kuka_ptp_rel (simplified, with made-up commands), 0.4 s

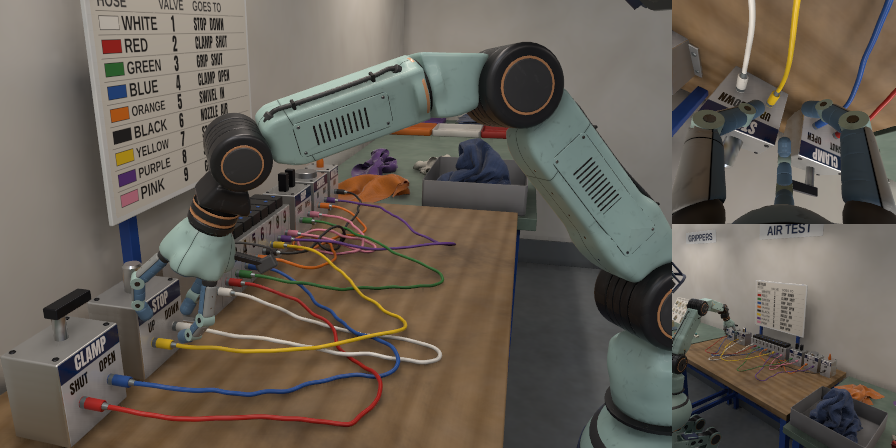R joints -29 20 76 -22 52 -53, 597 246 99, 42 0 -91, 0 100 0, 51, tips 0 -34 147, 27 16 146, -30 18 145. Torso joints 73. Base. Camera 173 887 461, 28 -91 -30, -96 -29 -1

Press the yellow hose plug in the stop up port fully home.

PTP_REL {A1 -5.48, A2 -10.30, A3 4.80, A4 -1.78, A5 7.20, A6 3.54}
GRIP(52.4)
SET_middle({middle_x 1.2, middle_y -1.0, middle_z 0.1})
